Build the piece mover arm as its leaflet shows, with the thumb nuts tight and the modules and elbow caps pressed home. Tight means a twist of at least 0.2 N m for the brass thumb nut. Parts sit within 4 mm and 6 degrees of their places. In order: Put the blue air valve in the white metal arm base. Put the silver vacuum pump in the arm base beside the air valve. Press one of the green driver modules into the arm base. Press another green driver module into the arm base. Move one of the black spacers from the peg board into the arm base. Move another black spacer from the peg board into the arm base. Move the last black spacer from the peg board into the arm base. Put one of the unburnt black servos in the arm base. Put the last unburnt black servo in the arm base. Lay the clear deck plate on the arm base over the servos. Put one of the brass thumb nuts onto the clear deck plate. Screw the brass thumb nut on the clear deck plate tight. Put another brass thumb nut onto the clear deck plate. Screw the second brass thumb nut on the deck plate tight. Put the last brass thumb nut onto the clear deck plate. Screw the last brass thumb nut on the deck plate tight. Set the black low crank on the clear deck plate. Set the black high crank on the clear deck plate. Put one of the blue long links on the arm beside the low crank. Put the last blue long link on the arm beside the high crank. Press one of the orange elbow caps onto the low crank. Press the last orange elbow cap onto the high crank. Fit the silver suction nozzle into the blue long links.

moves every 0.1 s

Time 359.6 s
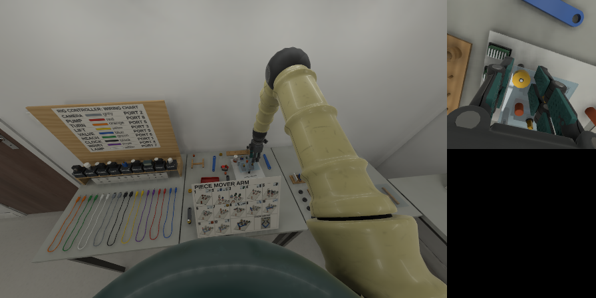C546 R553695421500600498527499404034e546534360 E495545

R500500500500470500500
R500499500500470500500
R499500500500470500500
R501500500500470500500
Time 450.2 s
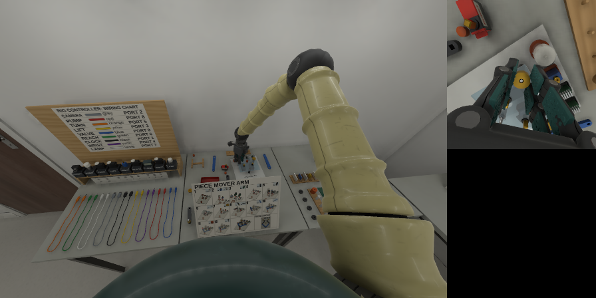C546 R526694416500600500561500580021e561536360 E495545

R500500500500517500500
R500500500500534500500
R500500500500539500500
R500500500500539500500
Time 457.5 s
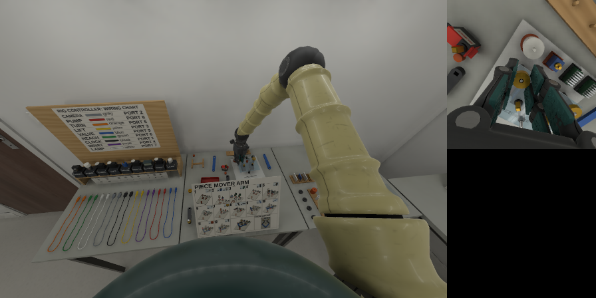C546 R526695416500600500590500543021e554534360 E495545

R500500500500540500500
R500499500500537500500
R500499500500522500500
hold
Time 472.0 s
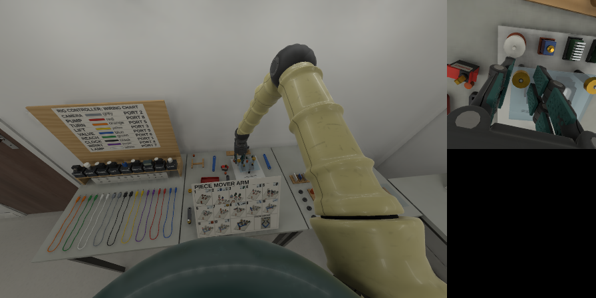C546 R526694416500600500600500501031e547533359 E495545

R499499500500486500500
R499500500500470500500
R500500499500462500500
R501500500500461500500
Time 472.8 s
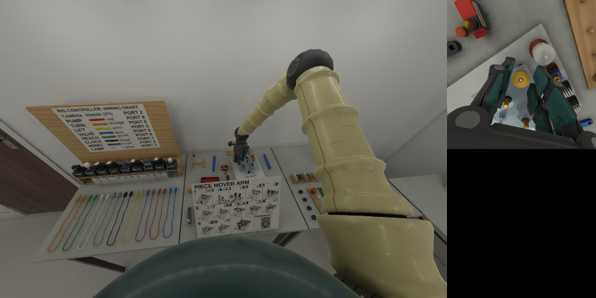C546 R526694416500600500561500579031e560536360 E495545

hold
hold
R500499500500501500486
hold
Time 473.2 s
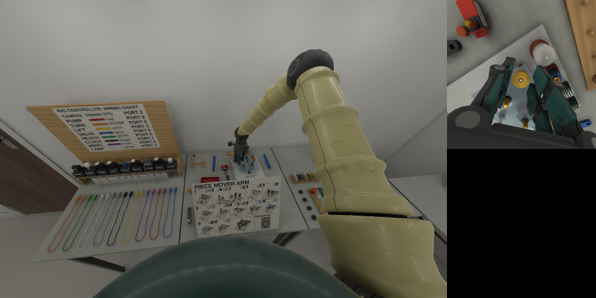C546 R526694416500600500560500580030e561536360 E495545

R500500500
hold
hold
R500500500501500500492
hold
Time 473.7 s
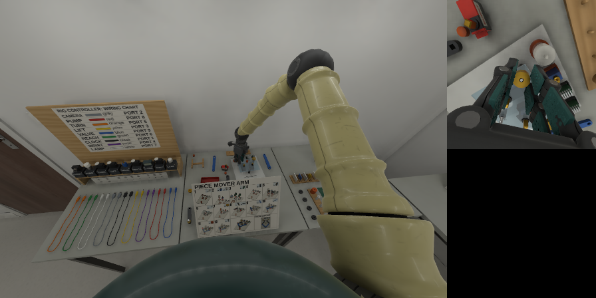C546 R526694416500600499561500579022e561536360 E495545

hold
R500500500500516500500
R500500500500533500500
R500500500500539499500e479495499
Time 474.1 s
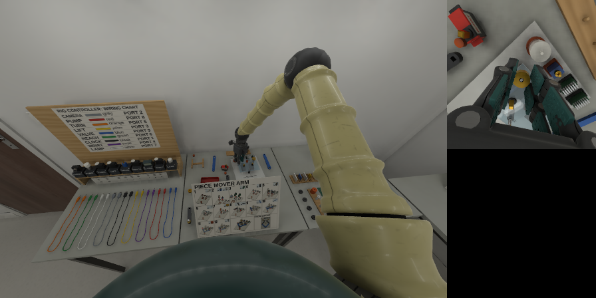C546 R526694416500600500573501568022e557535360 E495545

R499500500500540499500
R500500500500540500500
R500500500500536500500
R500500500500522499500
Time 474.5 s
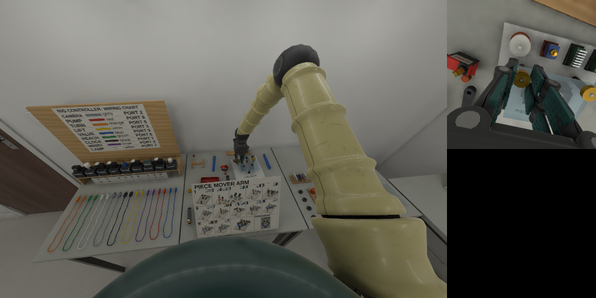C546 R526694416500600500600501508022e549533359 E495545

R500500500500508499500
hold
hold
R500500500500499500514
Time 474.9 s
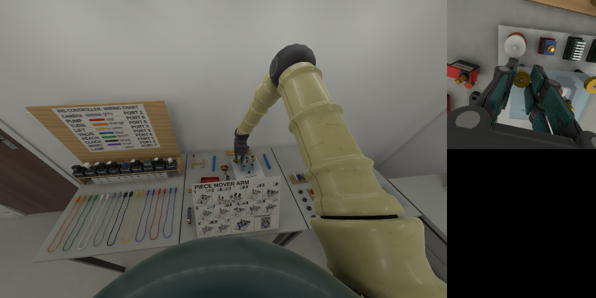C546 R526694416500600499600500501022e547533359 E495545

R500500500500499500509
hold
hold
hold
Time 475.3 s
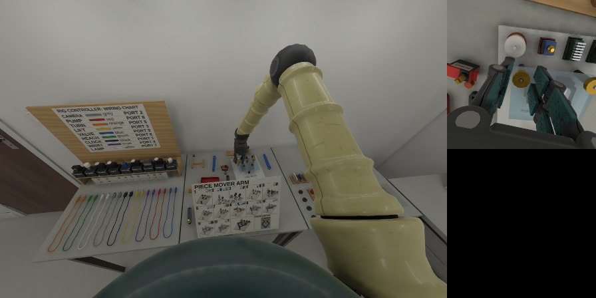C546 R526694416500600499600500501030e547533359 E495545

hold
R499500500500491500500
R499500500500475500500
R500500500500464500500
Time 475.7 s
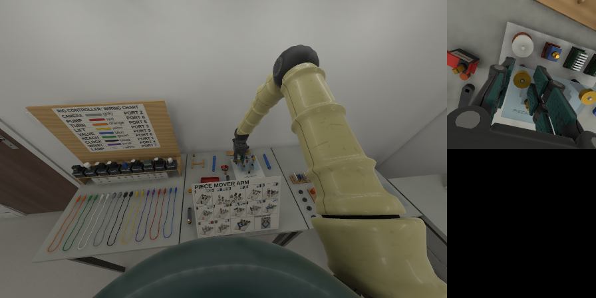C546 R526694416500600499596500526031e550533359 E495545

R501500500500461500500
R500500500500461500500
R499500500500461500500
R500500500500470500500
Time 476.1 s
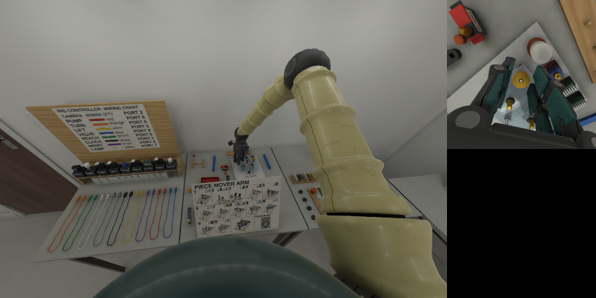C546 R526695416501600499565500576031e559535360 E495545

R500500500500486500500
hold
hold
R499500499500501500486
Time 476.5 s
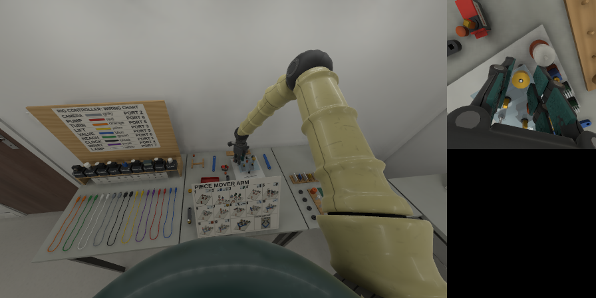C546 R526695416501600500560500580031e560536360 E495545

hold
hold
R500499500
hold
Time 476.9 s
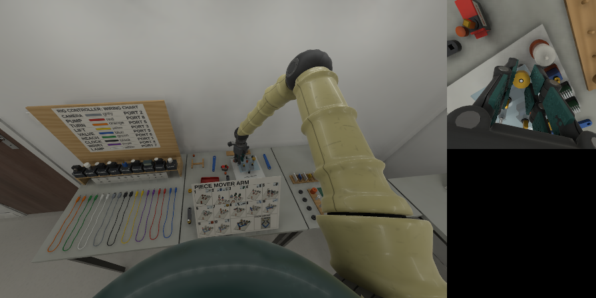C546 R526695416501600500561500580022e560536360 E495545

R500499500500500500492
hold
hold
R500499500500517500500e495498499
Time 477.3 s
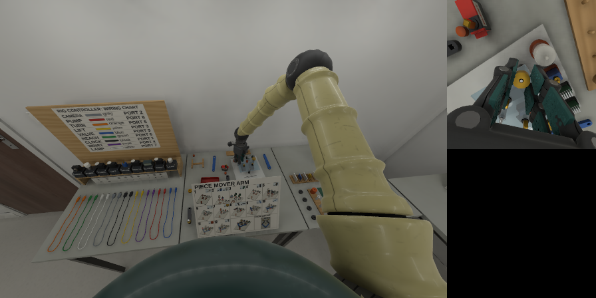C546 R526695416501600500563500577022e560536360 E495545

R500499500500533500500
R499499500500539500500
R499499500500540500500
R499499500500539500500
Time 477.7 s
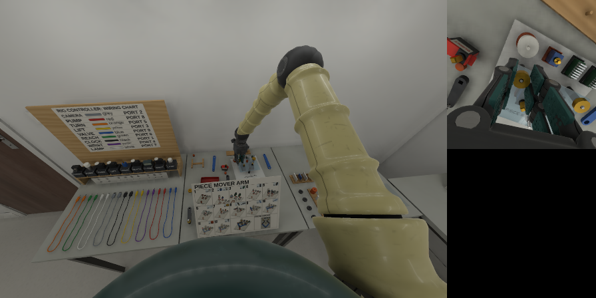C546 R526694416500600499596500529022e553534360 E495545

R500499500500536500500
R500499500500523500500
hold
hold
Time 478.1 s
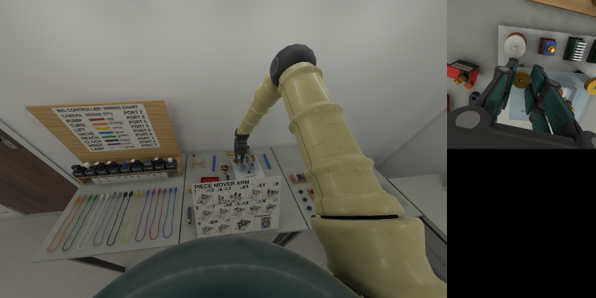C546 R526694416500600499600500501022e547533359 E495545

R499499500500500499515
R499499500500500499509
hold
hold
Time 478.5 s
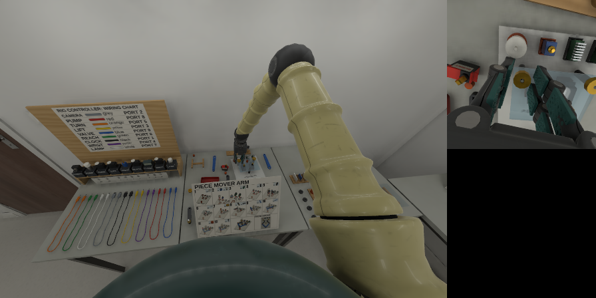C546 R526694416501600499600499501031e546533359 E495545

R501500500500497500500
R500500500500483500500
R499500499500468500500
R500500499500462501500
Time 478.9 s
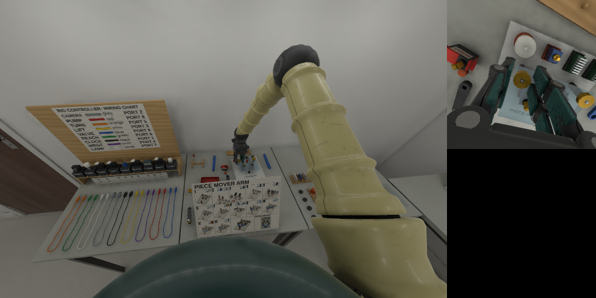C546 R526694416501600499596499526031e550533359 E495545

R501500500500461501500
R501500500500461500500e525506502
R499499500500463500500
R499499500500478500500
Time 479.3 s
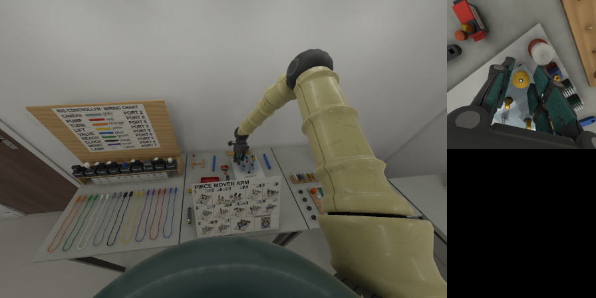C546 R526694416500600500565500576031e560536360 E495545

R500500499500493500500
hold
hold
R500500500500501500486
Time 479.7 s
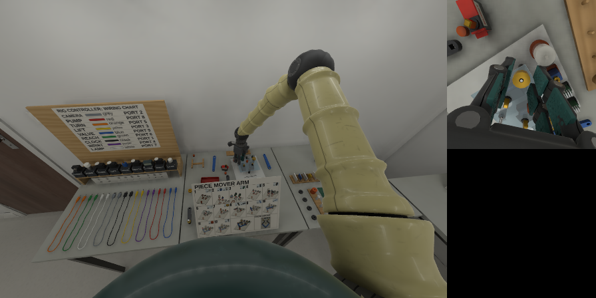C546 R526694416500600500560500580031e561536360 E495545

hold
hold
hold
hold
R500499500500500500493
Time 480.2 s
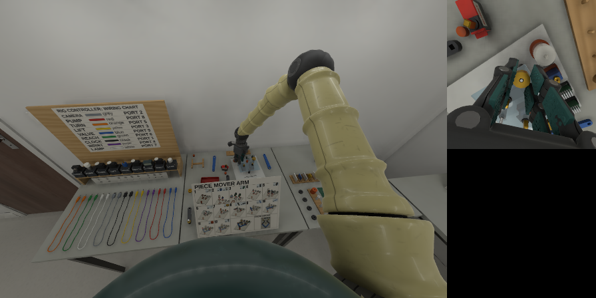C546 R526694416500600500561500579022e561536360 E495545

hold
R500499500500500500504
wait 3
R500499500500516500500
R500499500500533500500
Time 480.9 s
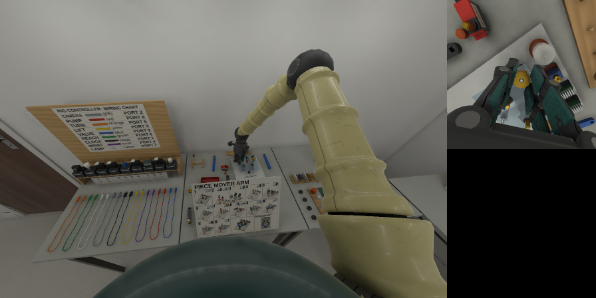C546 R526694416500600499568500573022e560536360 E495545

R499499500500539500500
R499499500500539499500
R500499500500539499500
R500499500500537499500
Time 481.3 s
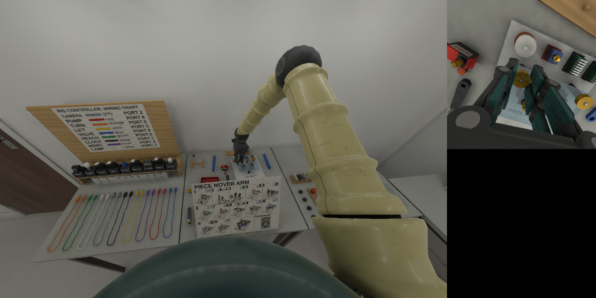C546 R526694416500600499598500522021e550533359 E495545

R500499500500523499500
hold
hold
R500499500500500500515
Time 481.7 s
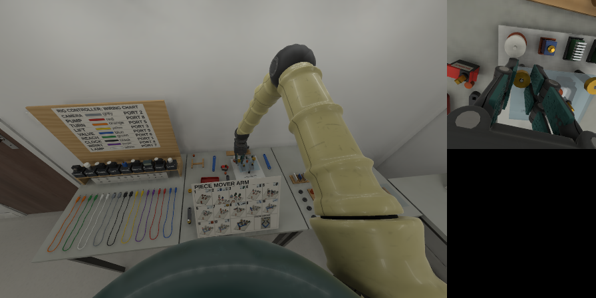C546 R526694416500600499600500501021e547533359 E495545

R500499500500500500509
hold
hold
R499500500500497499500
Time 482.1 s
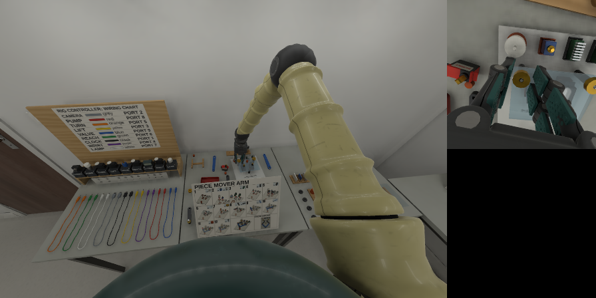C546 R526694416500600499600500501031e547533359 E495545

R500500500500483499500
R500500499500468500500e520503502
R500500499500462501500
R501500500500461501500
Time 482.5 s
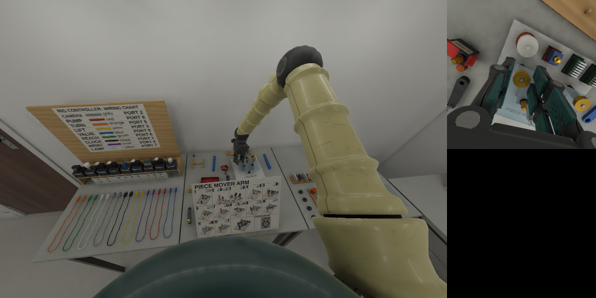C546 R526694416500600499591500541031e553534360 E495545

R500500500500461500500
R499500500501464500500
R499500500501477500500
hold
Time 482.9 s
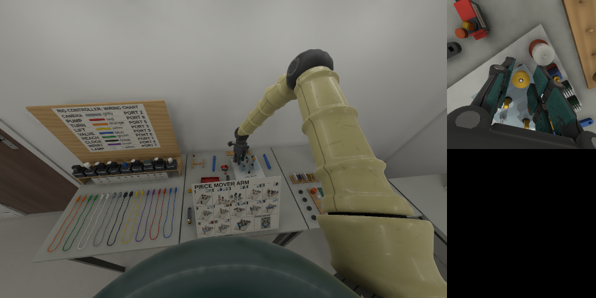C546 R526694416500600500561500579031e561536360 E495545

hold
R499500499500501500486
hold
hold
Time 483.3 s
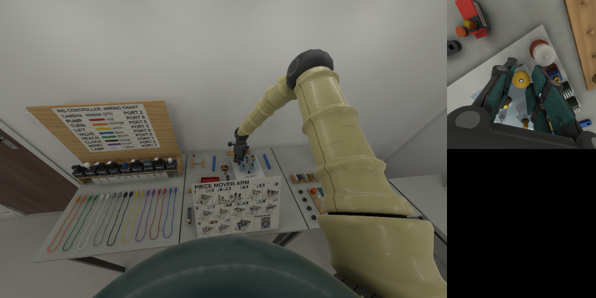C546 R526695416500600500561500580023e561536360 E495545

R500499500
hold
R500499500500500500492
hold
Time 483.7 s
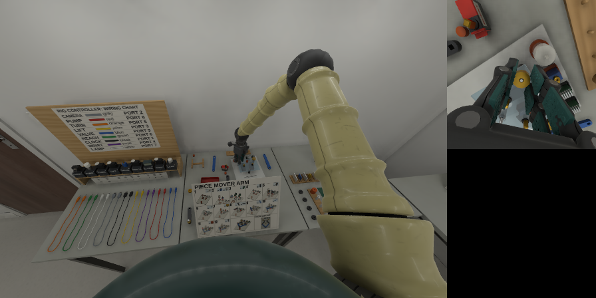C546 R526695416500600500561500579022e561536360 E495545

hold
R500499500500517500500
R500499500500533500500
R500499500500539500500
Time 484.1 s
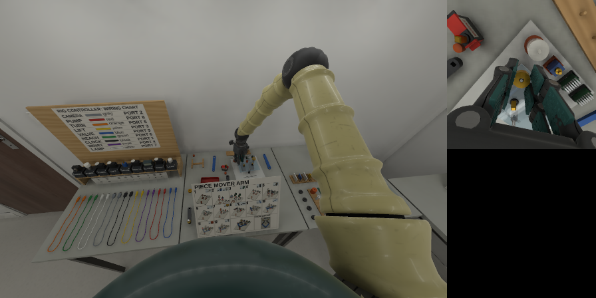C546 R526695416500600500583500556022e557535360 E495545

R500499500499539500500e482496499
R500499500499539500504
R500499500500537500500
R500499500500522499500
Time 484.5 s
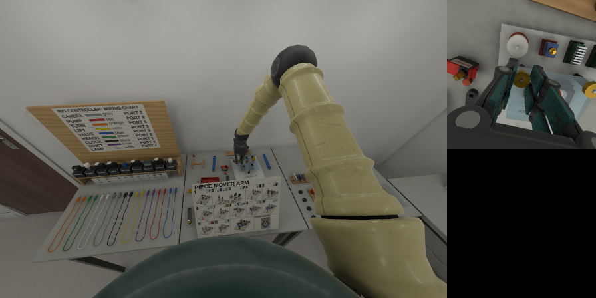C546 R526695416500600500600500504022e548533359 E495545

R500499500500507499500
R500499500500501500500
hold
hold
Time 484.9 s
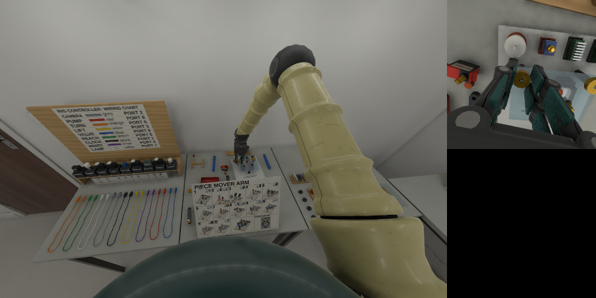C546 R526695416500600500600500501022e547533359 E495545

R500499500500500500514
R500499500500500500509
hold
hold
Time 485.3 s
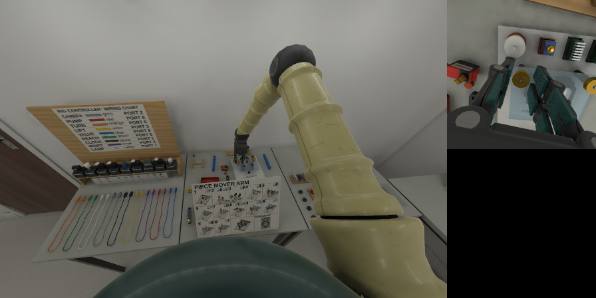C546 R526695416500600500600500501031e547533359 E495545

R500500499500491500500
R500500500500475500500
R500500500500464500500e521504502
R500500500500461500500
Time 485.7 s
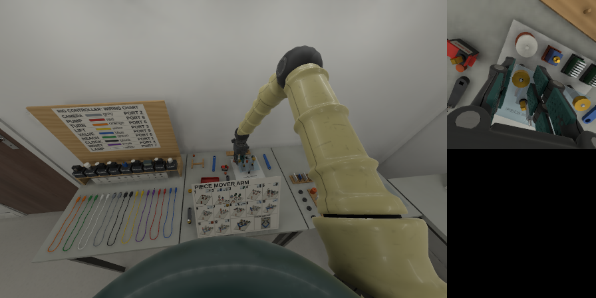C546 R526695416500600499594500533031e552534360 E495545

R500500499500461500500
R499500499500461500500
R500500500500470500500
R500500500500486500500
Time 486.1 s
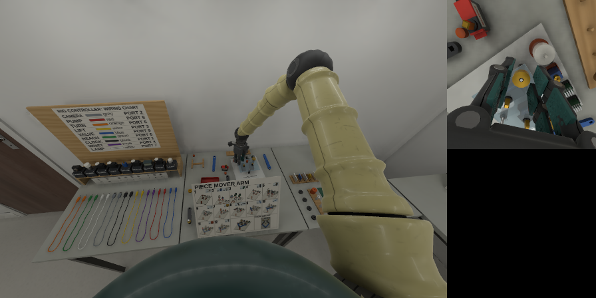C546 R526695416500600500561500579031e560536360 E495545

hold
hold
R500499500500500500486
hold
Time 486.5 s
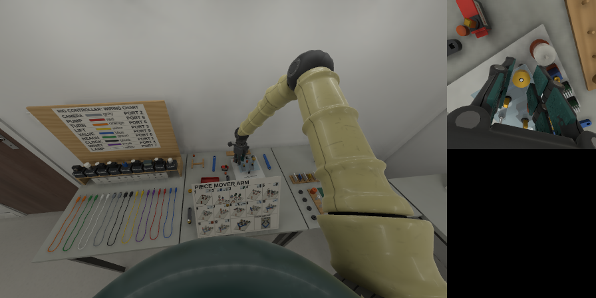C546 R526695416500600499560500580023e561536361 E495545

R500500500
hold
hold
R500500500500501500493
hold
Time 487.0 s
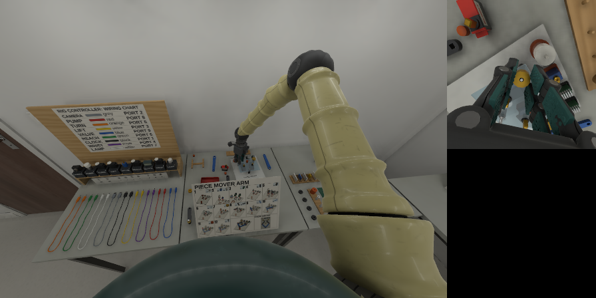C546 R526695416500600499560500580022e561536361 E495545

hold
R500500500500517500504
R500500500500533500500e483496499
R499500500500539500500
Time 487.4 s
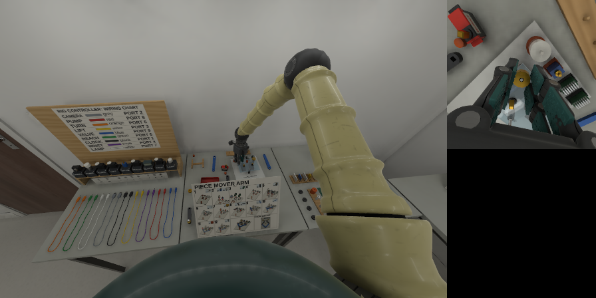C546 R526694416500600499578500562022e558535360 E495545

R500500500500539499500
R500500500500539499500
R500500500500536499500e481497498
R500500500500523499500
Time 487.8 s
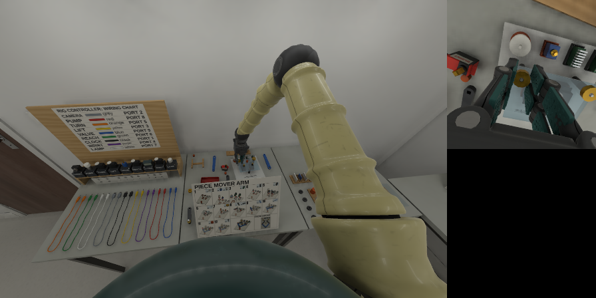C546 R526694416500600499600500508022e549533359 E495545

hold
hold
R500500500500500500515
R500500500500500500509
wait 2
